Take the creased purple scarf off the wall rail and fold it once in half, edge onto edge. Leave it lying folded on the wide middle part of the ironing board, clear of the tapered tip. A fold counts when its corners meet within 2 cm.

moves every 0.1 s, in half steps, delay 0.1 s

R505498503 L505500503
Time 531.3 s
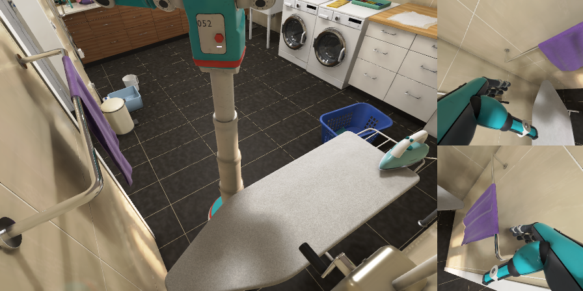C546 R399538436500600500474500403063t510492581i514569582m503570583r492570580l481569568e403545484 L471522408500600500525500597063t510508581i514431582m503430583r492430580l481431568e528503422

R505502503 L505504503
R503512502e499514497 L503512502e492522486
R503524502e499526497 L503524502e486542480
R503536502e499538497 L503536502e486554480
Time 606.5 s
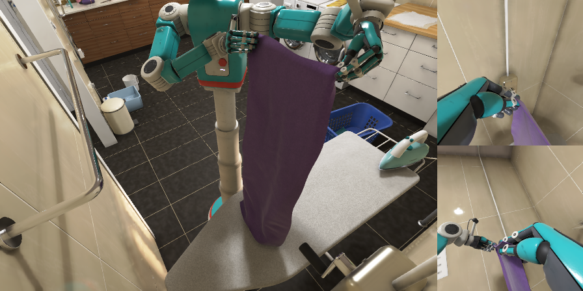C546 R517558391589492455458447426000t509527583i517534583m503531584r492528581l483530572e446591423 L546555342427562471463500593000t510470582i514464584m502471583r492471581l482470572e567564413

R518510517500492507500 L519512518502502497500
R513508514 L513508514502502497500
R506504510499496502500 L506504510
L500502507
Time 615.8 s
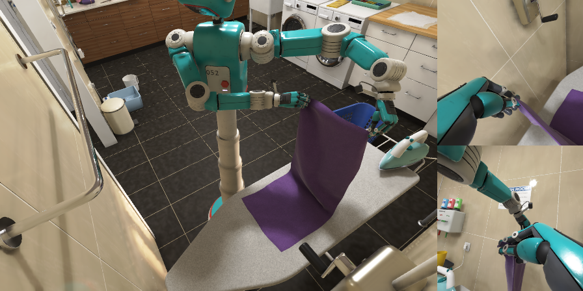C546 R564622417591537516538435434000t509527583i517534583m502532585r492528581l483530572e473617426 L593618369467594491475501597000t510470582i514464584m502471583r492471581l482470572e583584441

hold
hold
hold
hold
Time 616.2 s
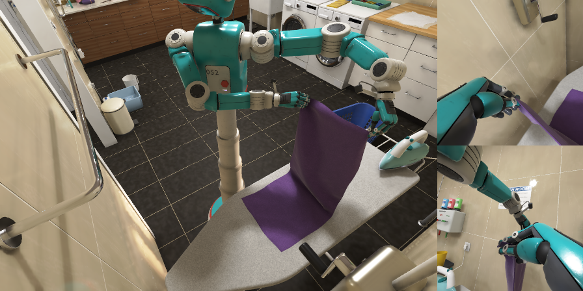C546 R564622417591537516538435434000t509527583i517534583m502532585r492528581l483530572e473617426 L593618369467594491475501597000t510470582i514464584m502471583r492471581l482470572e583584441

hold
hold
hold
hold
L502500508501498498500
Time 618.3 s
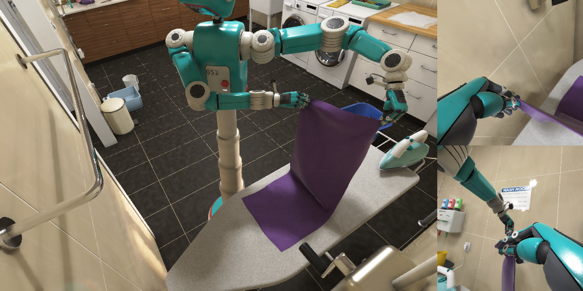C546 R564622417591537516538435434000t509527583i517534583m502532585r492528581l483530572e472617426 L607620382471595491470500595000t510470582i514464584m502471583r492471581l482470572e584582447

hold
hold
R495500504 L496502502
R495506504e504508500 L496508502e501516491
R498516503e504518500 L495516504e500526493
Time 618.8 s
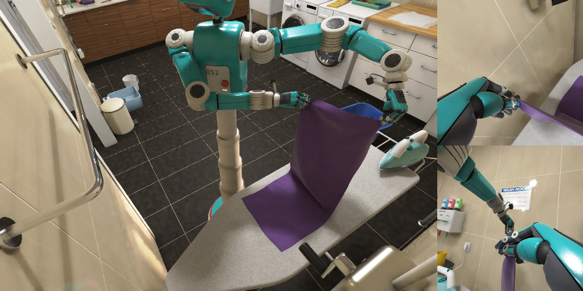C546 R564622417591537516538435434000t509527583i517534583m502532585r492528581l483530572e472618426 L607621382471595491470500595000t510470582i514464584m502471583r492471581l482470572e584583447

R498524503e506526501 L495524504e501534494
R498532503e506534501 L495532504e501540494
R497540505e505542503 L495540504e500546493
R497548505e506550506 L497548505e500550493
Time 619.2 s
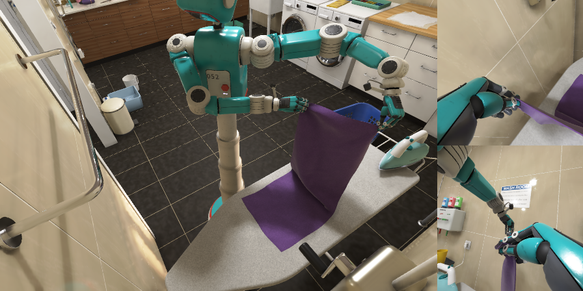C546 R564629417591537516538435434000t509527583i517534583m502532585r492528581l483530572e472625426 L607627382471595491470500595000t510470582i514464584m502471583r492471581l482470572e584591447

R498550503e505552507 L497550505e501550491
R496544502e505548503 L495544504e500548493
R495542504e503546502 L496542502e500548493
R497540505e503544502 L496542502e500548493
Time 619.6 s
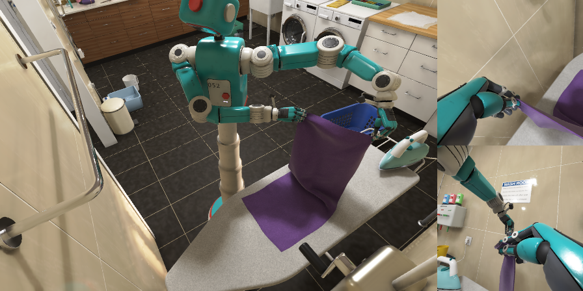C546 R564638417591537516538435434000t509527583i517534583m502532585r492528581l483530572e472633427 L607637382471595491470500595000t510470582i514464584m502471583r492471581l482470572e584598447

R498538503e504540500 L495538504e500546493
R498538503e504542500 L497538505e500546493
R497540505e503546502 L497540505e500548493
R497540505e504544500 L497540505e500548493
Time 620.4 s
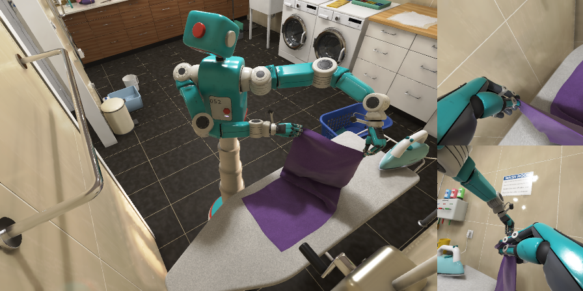C546 R564656417591537516538435434000t509527583i517534583m502532585r492528581l483530572e472652427 L607655382471595491470500595000t510470582i514464584m502471583r492471581l482470572e584617447

R498540503e504544500 L497540505e500544493
R497542505e504546500 L497540505e500548493
R497542505e504546500 L496540502e500548493
R498540503e504544500 L496540502e500548493
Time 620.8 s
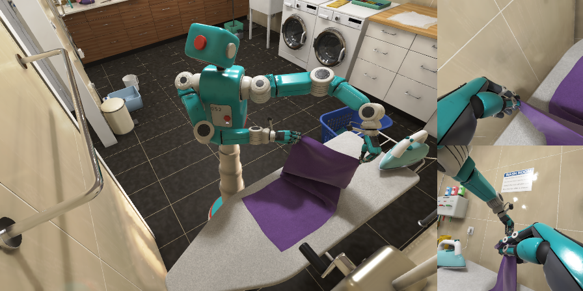C546 R564665417591537516538435434000t509527583i517534583m502532585r492528581l483530572e472662427 L607664382471595491470500595000t510470582i514464584m502471583r492471581l482470572e584626447

R498538503e503542499 L496538502e500546493
R496540502e503544499 L497540505e500546493
R498542503e503548502 L497544505e500546493
R498542503e503548502 L498542503e500548493
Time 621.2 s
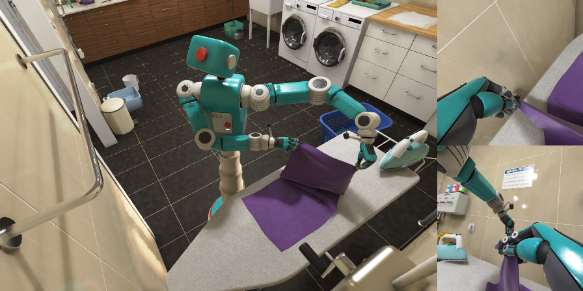C546 R564676417591538516538435435000t509527583i517534583m502532585r492528581l483530572e472674426 L607675382471595491470500595000t510470582i514464584m502471583r492471581l482470572e583637447

R497540505e504546500 L498540503e500548493
R497538505e503542499 L496538502e500546493
R498534503e504538498 L495534504e500542493
R498526503e503530490 L497526505e499540495
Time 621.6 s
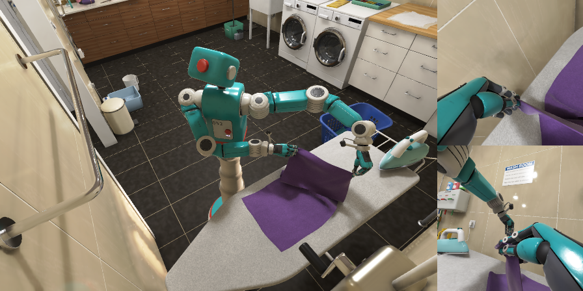C546 R564684417591537516538435434000t509527583i517534583m502532585r492528581l483530572e472681426 L607683382471595491470500595000t510470582i514464584m502471583r492471581l482470572e583645447

R498516503e502522492 L498516503e500532493
R498508503 L496508502
L496502502
hold
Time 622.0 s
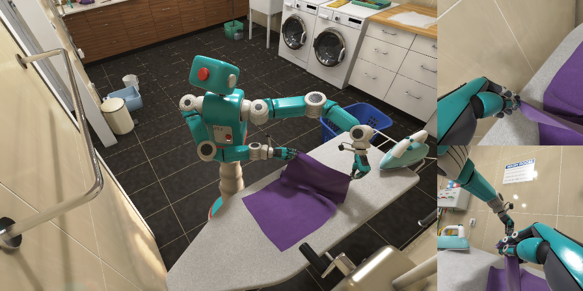C546 R564688417591538516538435434000t509527583i517534583m502532585r492528581l483530572e472686425 L607687382471595491470500595000t510470582i514464584m502471583r492471581l482470572e583650447

hold
hold
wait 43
R496496502 L498496503
R496490502e503490499 L497490505e500498496
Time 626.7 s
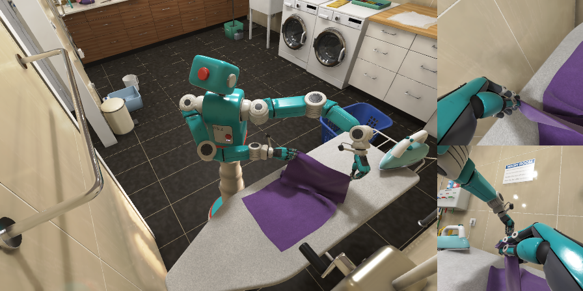C546 R564688417591537516538435434000t509527583i517534583m502532585r492528581l483530572e472686425 L607687382471595491470500595000t510470582i514464584m502471583r492471581l482470572e583650447

R498482503e503482502 L497482505e500490496
R498474503497500501500e504474505 L498474503e501480494
R498466503e504466505 L496466502e501472494
R498458503e503458502 L496460502e501464494
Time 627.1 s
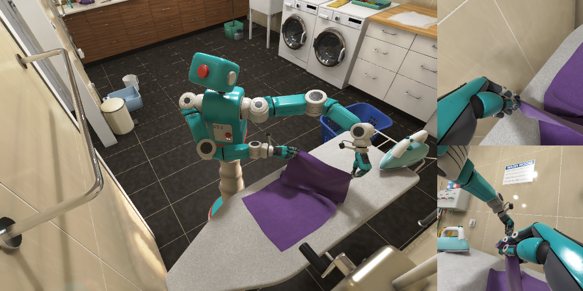C546 R564685417591538516539435435000t509527583i517534583m502532585r492528581l483530572e472682425 L607683382471595491470500595000t510470582i514464584m502471583r492471581l482470572e583648447

R497452505e504450498 L496452502e501462494
R497446505e503444495 L496444502e501460494
R498448503e504448498 L498448503e500460496
R498454503e503454502 L497456505e501462494
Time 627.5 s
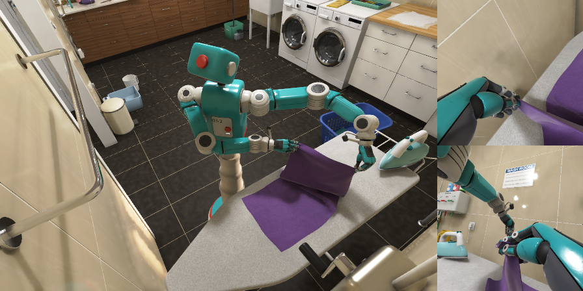C546 R564675417591538516539434435000t509527583i517534583m502532585r492528581l483530572e472672424 L607673382471595491470500595000t510470582i514464584m502471583r492471581l482470572e583639447

R498456503e504458505 L495458504e501462494
R498456503e504458505 L496456502e501462494
R496456502e503456502 L498456503e500460493
R496458502e503458502 L498458503e501462494
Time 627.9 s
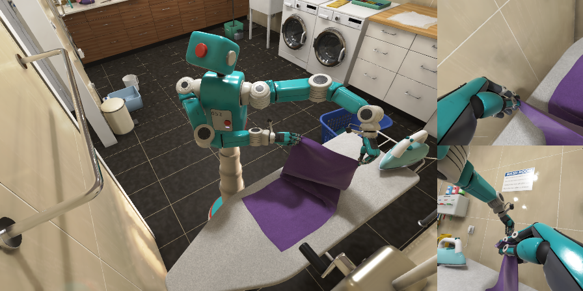C546 R564666417591538516539435435000t509527583i517534583m502532585r492528581l483530572e472662424 L607664382471595491470500595000t510470582i514464584m502471583r492471581l482470572e584630447

R498456503e505458503 L495456504e501462494
R498456503e505458503 L495456504e501462494
R498458503e504460505 L498458503e500464493
R498456503e505458503 L498458503e500462493
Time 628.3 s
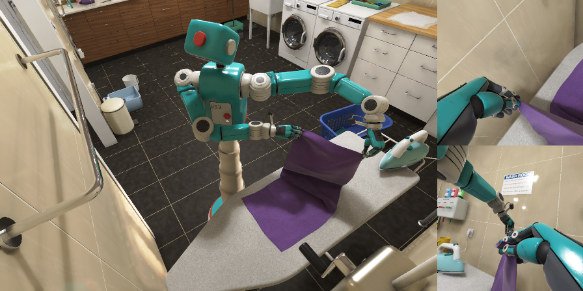C546 R564657417591538516539435435000t509527583i517534583m502532585r492528581l483530572e472653425 L607655382471595491470500595000t510470582i514464584m502471583r492471581l482470572e584621447

R497456505e503458502 L496458502e500462493
R497458505e503458502 L495458504e501464494
R496460502e504460505 L495458504e501464494
R498458503e504458505 L497456505e500460493
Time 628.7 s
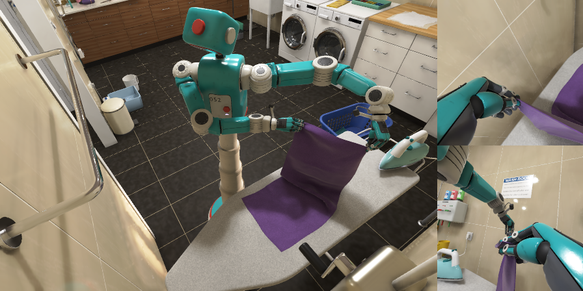C546 R564647417591538516539434435000t509527583i517534583m502532585r492528581l483530572e472642425 L607645382471595491470500595000t510470582i514464584m502471583r492471581l482470572e584611447

R498458503e504460505 L496458502e500460493
R498456503e505458503 L496458502e500462493
R496456502e503456502 L496456502e500462493
R497456505e503456502 L497456505e500460493
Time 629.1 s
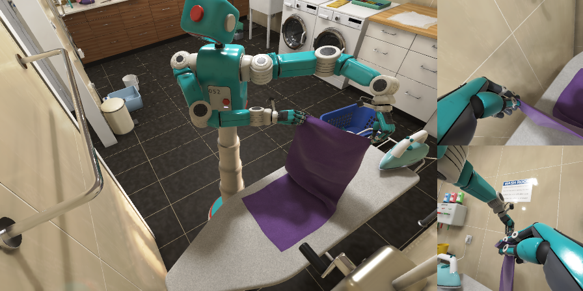C546 R564639417591538516539434435000t509527583i517534583m502532585r492528581l483530572e472635425 L607638382471595491470500595000t510470582i514464584m502471583r492471581l482470572e584604447

R497456505e505460503 L497458505e500460493
R497458505e505460503 L497458505e500462493
R496458502e505460503 L495458504e500464493
R496456502e503458502 L495456504e500462493
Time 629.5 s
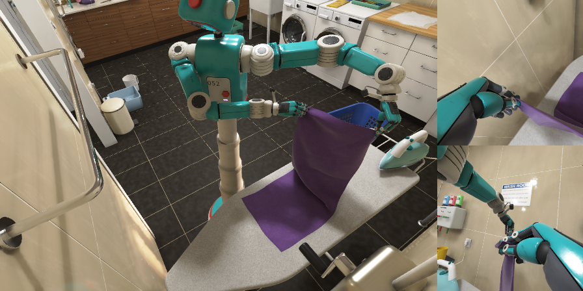C546 R564629417591538516539434435000t509527583i517534583m502532585r492528581l483530572e472624425 L607628382471595491470500595000t510470582i514464584m502471583r492471581l482470572e584593448

R497456505e505458503 L496456502e500462493
R497456505e505456503 L498456503e501460491
R498458503e506460506 L497458505e500458493
R498464503e505466507 L497464505e500460493
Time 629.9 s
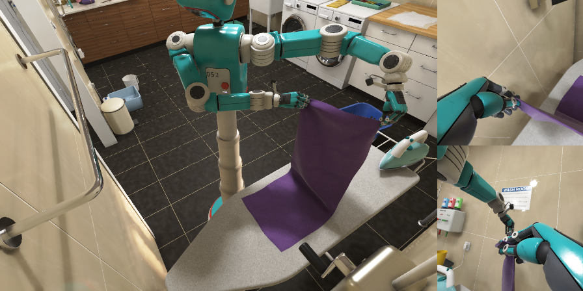C546 R564620417591538516539434435000t509527583i517534583m502532585r492528581l483530572e472614426 L607619382471595491470500595000t510470582i514464584m502471583r492471581l482470572e584584447

R497472505e505474507 L495472504e500470493
R497482505e504482505 L495482504e500482493
R495490504
hold
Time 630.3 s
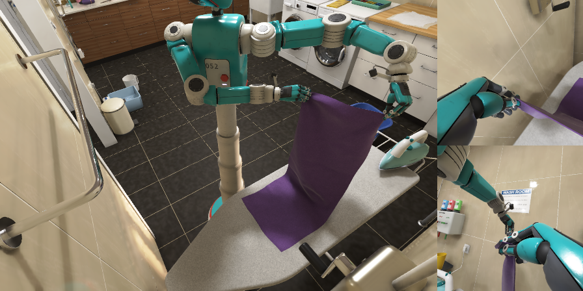C546 R564616417591538516539434435000t509527583i517534583m502532585r492528581l483530572e472611427 L607614382471595491470500595000t510470582i514464584m502471583r492471581l482470572e584579447

R498496503
hold
hold
hold
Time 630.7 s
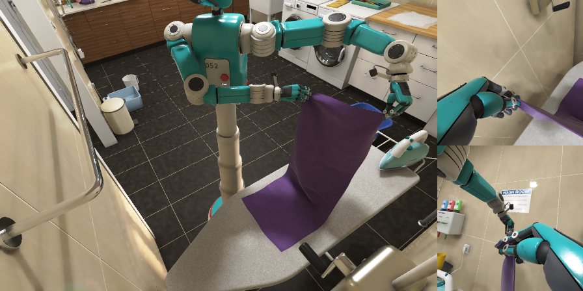C546 R564615417591538516539435435000t509527583i517534583m502532585r492528581l483530572e472610426 L607614382471595491470500595000t510470582i514464584m502471583r492471581l482470572e584579448

hold
R492494502501502498500 L488492497499500502500
R485488498502504497500 L477486489498502503500
R476480493503508495500e486500496 L459478479498502508500
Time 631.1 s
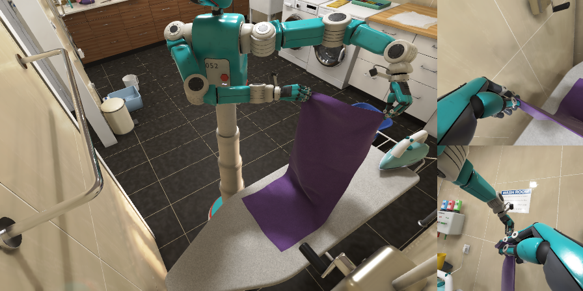C546 R564615417591538516538435435000t509527583i517534583m502532585r492528581l483530572e472610426 L607614381470595491470500595000t510470582i514464584m502471583r492471581l482470572e584579447

R468472488503512495500e479504497 L445468468496502511500
R461466484506516494500e472504496 L432462458495502513500
R455462481507518492500e471506497 L422458450495502516500
R454462480506520490500e471500495 L419456448494502518500
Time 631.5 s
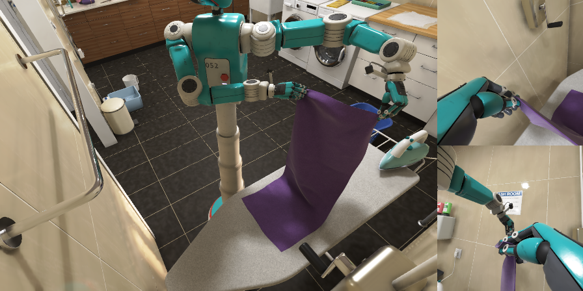C546 R557609413594533508528436429000t509527583i517534583m502532585r492528581l483530572e464611425 L594607373462592489472500596000t510470582i514464584m502471583r492471581l482470572e583579443

R454460480506520490500e472494493 L421454449494502518500
R452456479506520490500 L423450453493502519500
R449452477505522487500 L424448456493502519500
R443448474505526484500 L426444460493500519500
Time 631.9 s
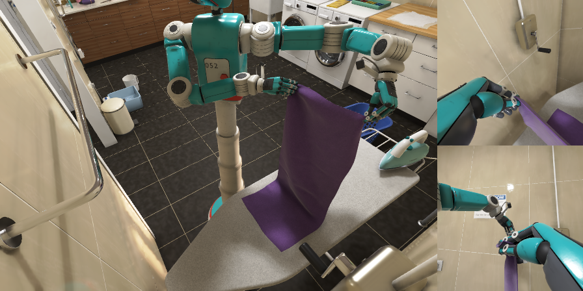C546 R548601408596527496514437423000t509527583i517534583m503532585r492528581l483530572e459610424 L579598362451586487473500596000t510470582i514464584m502471583r492471581l482470572e582581436

R439442474506530482500e470484492 L429438463492498521500
R435438472506530482500e470470487 L432436465492496521500
R435436469505532480500e473466487 L434436466492496521500
R433436468503532479500 L433434468492494521500
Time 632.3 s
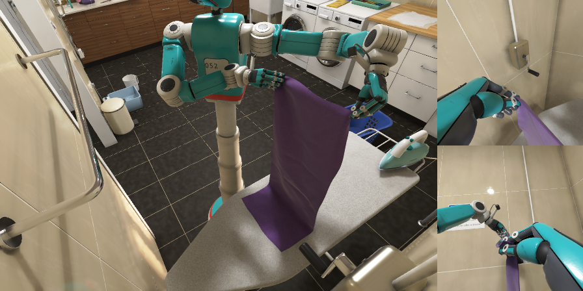C546 R534588400596514475487441420000t509527583i517534583m503532584r492528581l483530572e450604421 L562584352438576482471500596000t510470582i514464584m502471583r492471581l482470572e576582422

R435436469502530480500 L433436468493494519500
R435438469501528482500 L435436469492492518500
R436438470499526481500 L436438470492490518500
R436440470498524483500 L435440472493488517500
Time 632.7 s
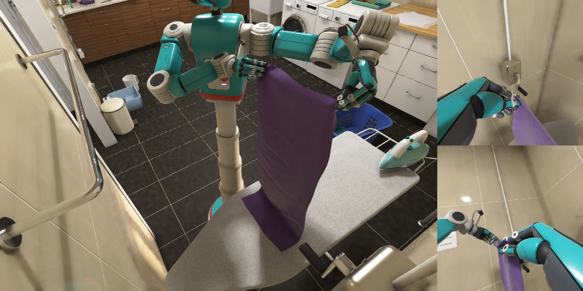C546 R520574392589501454462446425000t509528583i517534583m503531584r492528581l483530572e445601421 L549570344429565474466500594000t510470582i514464584m502471583r492471581l482470572e567579413

R438442471497524485500 L435442472494486515500
R438446471496522486500 L437446473494486515500
R443450471496520486500 L440450472492486514500
R446456473498518487500 L443456474493488512500
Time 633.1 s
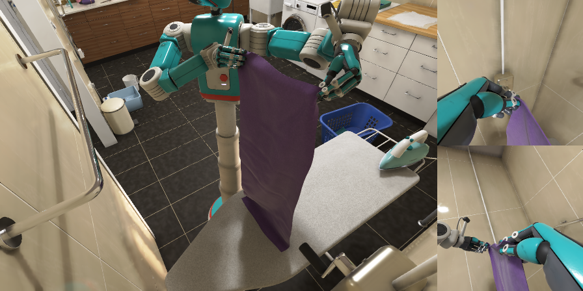C546 R508563385581492442446449433000t509528583i517534583m503531584r492528581l483530572e442598421 L537559337425557466458500591000t510470582i514464584m502471583r492471581l482470572e560574408

R450462475499516490500 L448462479495490509500
R455468481499512490500 L453468482496492507500
R462474485498510492500 L461474487496492507500
R477482491 L477484496
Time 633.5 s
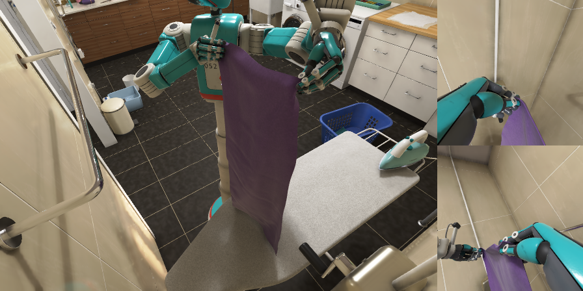C546 R496554378572485432434454440000t509528583i517534583m503531584r492528581l483530572e438594421 L525550330424549457451500587000t510470582i514464584m502471583r492471581l482470572e547567403

R493490500 L494492503
R512500511499496502500 L511500513501504498500
R524506519498492503500 L522506522503506495500
R529510522499492506500 L528510523501506494500
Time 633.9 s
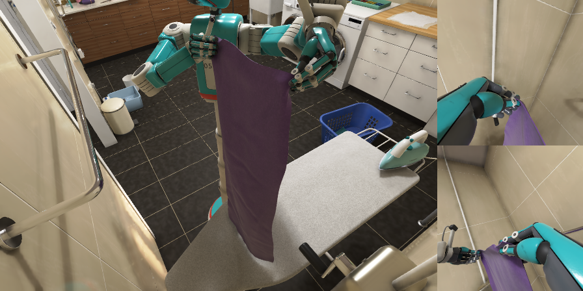C546 R496553378572484433434453441000t509528583i517534583m503531584r492528581l483530572e439594421 L525549330424549458451500587000t510470582i514464584m502471583r492471581l482470572e548566404

R528510523499490506500 L530512524501506494500
R526512522499490506500 L527514525504506493500
R526514522501490505500 L525514524504506493500
R526516522501488505500 L525516524504506493500
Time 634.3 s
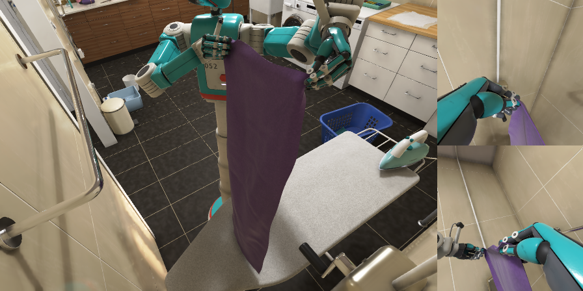C546 R502555381577487437440450437000t509528583i517534583m503531584r492528581l483530572e441595420 L531551333425553461455500589000t510470582i514464584m502471583r492471581l482470572e552568405

R527516521500488507500e505498499 L527518525504506493500
R527516521500488507500 L528518523502506492500
R528516523500488507500 L530518524501506494500
R528520523500486507500 L530520524504506493500
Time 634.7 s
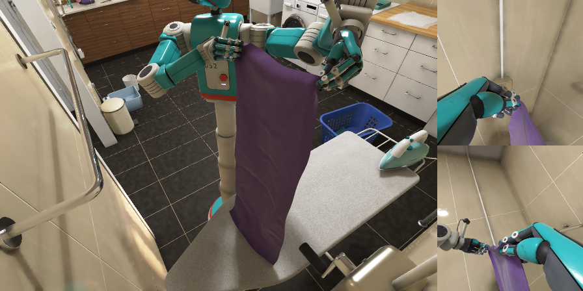C546 R509560386583492445449448431000t509528583i517534583m503531584r492528581l483530572e443595420 L538556338426559467459501591000t510470582i514464584m502471583r492471581l482470572e559572408

R531522523500486507500 L530522524504506493500
R531522523500486507500 L529524526502506492500
R533524524499486509500 L531524527503506490500
R533528526498484511500 L533528526503506490500
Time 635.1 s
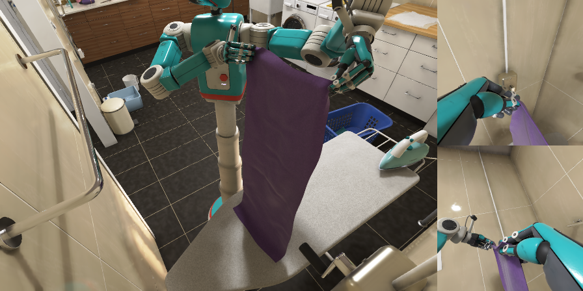C546 R517565390589497454460446426000t509528583i517534583m503532585r492528581l483530572e445597420 L545561342428563471463501593000t510470582i514464584m502471583r492471581l482470572e564575411

R533532526498484511500 L535532527503506490500
R536536526497484512500 L535536527503506490500e525514524
R536538526496482514500 L535538527504504489500e526510527
R536540526497482517500 L537542528504504489500e524514523
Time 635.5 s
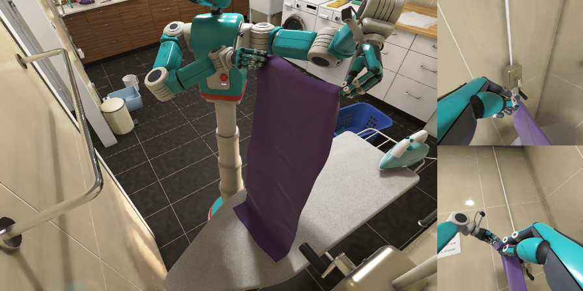C546 R525572395593504465473442423000t509528583i517534583m503532585r492528581l483530572e448599420 L554568347432569476467501594000t510470582i514464584m502471583r492471581l482470572e570578416

R536540526497482517500 L537542528504504489500e521516524
R536540526496482514500 L537542528504504489500
R538542527496482514500e518496497 L535542527504504489500
R538544527496482514500 L535544527504504486500
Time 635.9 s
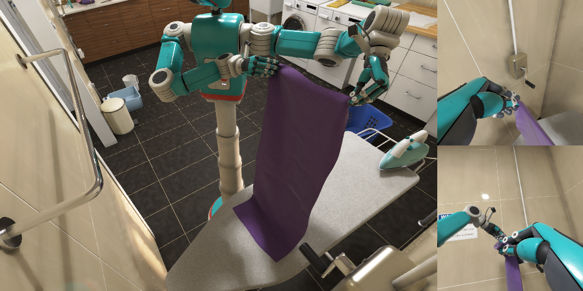C546 R533580399596513476489438422000t509528583i517534583m502532585r492528581l483530572e450600420 L561577351437575479469500595000t510470582i514464584m502471583r492471581l482470572e574580421

R536542526497482512500 L535544527504504486500
R535542527498484511500 L535544527504504486500
R535544527497484510500 L535544527504502486500
R534544525497484510500 L533544526504502486500
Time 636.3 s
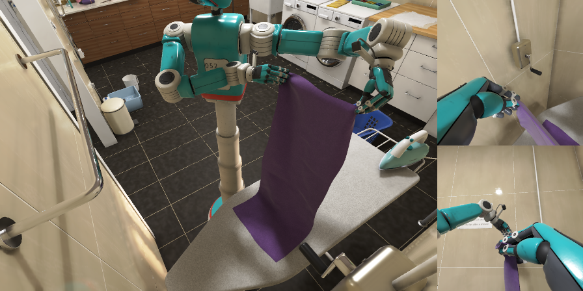C546 R542592405597522489506436423000t509528583i517534583m502532585r492528581l483530572e456602420 L571588357445582484473501596000t510470582i514464584m502471583r492471581l482470572e580582430

R534542525498484508500e531526511 L533544526504502486500
R534542525498484508500e530534515 L533542526504502486500
R534542525498484508500e532530516 L533542526505502487500
R534540525496484507500e532532521 L533540526504500489500
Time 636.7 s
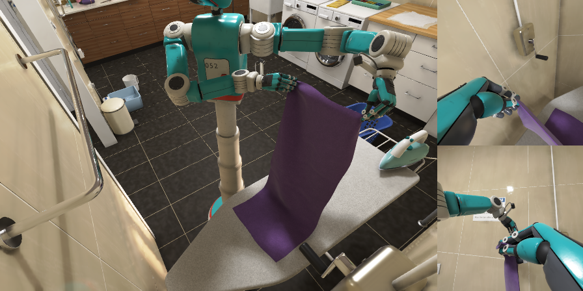C546 R549600409596528499517436425000t509528583i517534583m502532585r492528581l483530572e460607422 L578596361452587486474501596000t510470582i514464584m502471583r492471581l482470572e581581434

R534540525496484507500e533532524 L532540525503500488500
R533540524496486507500 L532540525503500488500
R533538524496486507500 L532540525503500488500
R529536522496486507500 L528536523503500490500
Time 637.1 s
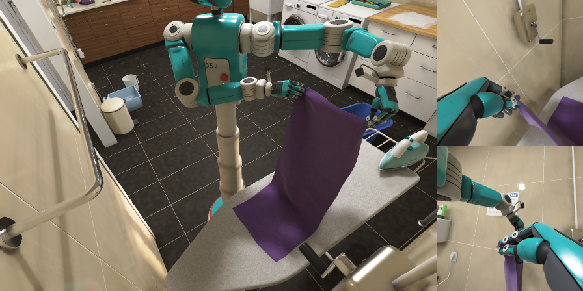C546 R557609413594533509529435430000t509528583i517534583m502532585r492528581l483530572e466613427 L586606365460591489474500597000t510470582i514464584m502471583r492471581l482470572e583580439

R524530519497488505500 L523530520503500490500
R514520515498492503500 L514520515
R507512511498494503500 L507512511500500496500
R502506508 L502506508
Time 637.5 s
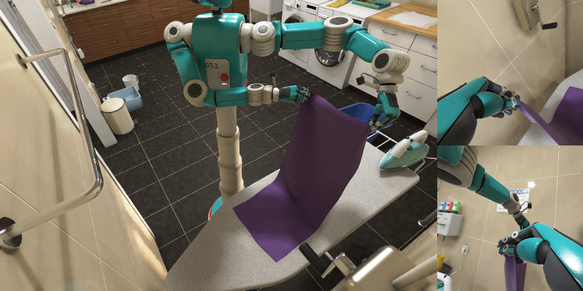C546 R563616417592537516537435434000t509528583i517534583m502532585r492528581l483530572e472617431 L592613369466593491474500597000t510470582i514464584m502471583r492471581l482470572e583579441

hold
hold
hold
hold
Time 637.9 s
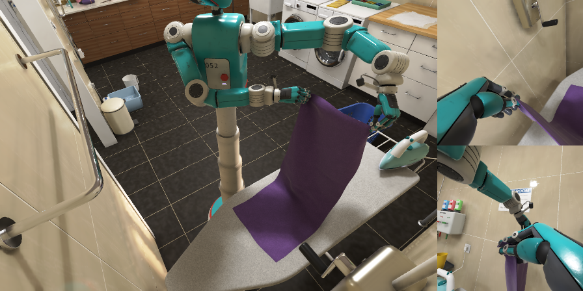C546 R564617417591538517539435435000t509528583i517534583m502532585r492528581l483530572e472617431 L592614369467594491474500597000t510470582i514464584m502471583r492471581l482470572e583579441

hold
hold
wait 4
L498500503
R498504503e506506501 L498506503e500514493
